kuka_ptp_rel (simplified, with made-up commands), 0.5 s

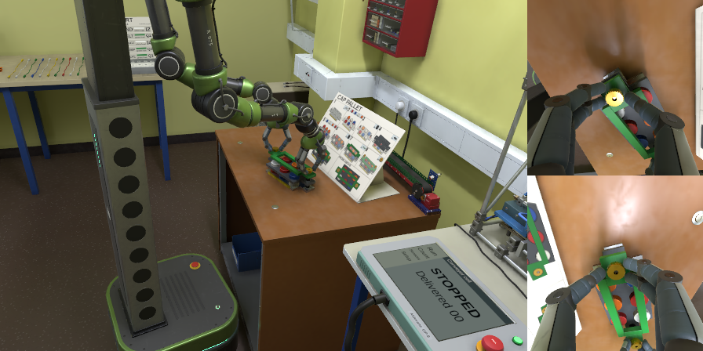R joints -10 1 77 -10 -40 -164, 516 -155 89, -2 0 -100, -100 0 2, 25, tips 0 -22 146, 12 20 147, -12 20 147. L joints -22 2 77 8 -40 168, 487 47 90, -2 1 -100, 87 -50 -2, 26, tips 0 22 146, 12 -21 146, -12 -21 147. Torso joints 793. Base. Camera -277 -1238 826, 42 76 -50, 88 -47 4

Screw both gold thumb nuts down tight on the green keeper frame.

R: PTP_REL {A1 -0.80, A2 0.18, A3 -0.12, A4 -5.13, A5 -1.37, A6 8.38}
R: GRIP(3.3)
R: SET_thumb({thumb_x 0.0, thumb_y 7.3, thumb_z -1.9})
R: SET_index({index_x 0.0, index_y -5.8, index_z -1.3})
R: SET_middle({middle_x 0.0, middle_y -4.4, middle_z 0.0})
L: PTP_REL {A1 0.78, A2 0.08, A3 0.01, A4 5.29, A5 -1.14, A6 -8.52}
L: GRIP(17.2)
L: SET_thumb({thumb_x 0.0, thumb_y -1.0, thumb_z 0.1})
L: SET_index({index_x 0.0, index_y 5.9, index_z 0.5})
L: SET_middle({middle_x 0.0, middle_y 2.1, middle_z 0.2})
